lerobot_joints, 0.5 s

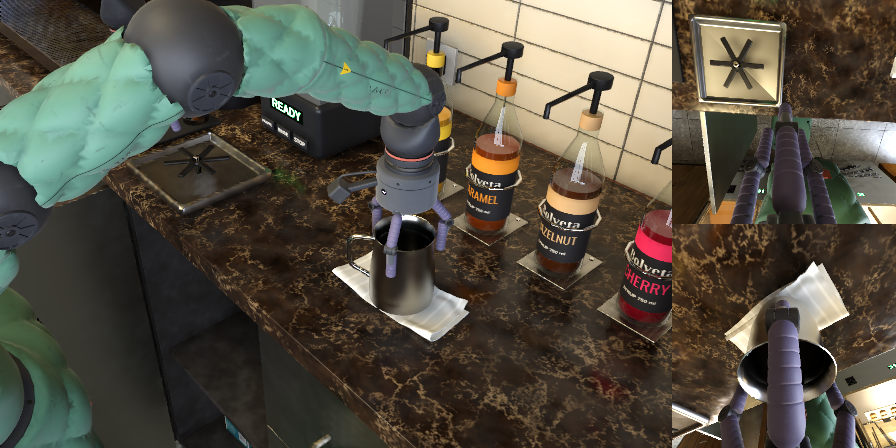R joints 3 28 23 69 -23 60 10, 609 -250 82, 1 0 -100, -3 -100 0, 97. L joints -16 4 10 114 -33 46 68, 474 138 195, 26 0 -96, 51 -85 14, 33. Torso joints 323. Camera 35 -782 681, 53 62 -58, 76 -65 0
{"right_j1.pos": 3.2, "right_j2.pos": 27.9, "right_j3.pos": 23.2, "right_j4.pos": 69.1, "right_j5.pos": -23.1, "right_j6.pos": 60.3, "right_j7.pos": 10.1, "right_grip.pos": 95, "left_j1.pos": -16.1, "left_j2.pos": 4.2, "left_j3.pos": 10.5, "left_j4.pos": 114.1, "left_j5.pos": -33.0, "left_j6.pos": 46.1, "left_j7.pos": 67.6, "left_grip.pos": 32, "t1.pos": 323.3}

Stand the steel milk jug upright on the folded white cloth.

{"right_j1.pos": 2.6, "right_j2.pos": 27.3, "right_j3.pos": 22.3, "right_j4.pos": 68.7, "right_j5.pos": -22.7, "right_j6.pos": 62.2, "right_j7.pos": 9.8, "right_grip.pos": 100, "left_j1.pos": -16.2, "left_j2.pos": 4.1, "left_j3.pos": 10.5, "left_j4.pos": 114.1, "left_j5.pos": -33.1, "left_j6.pos": 46.1, "left_j7.pos": 67.6, "left_grip.pos": 32, "t1.pos": 323.4}
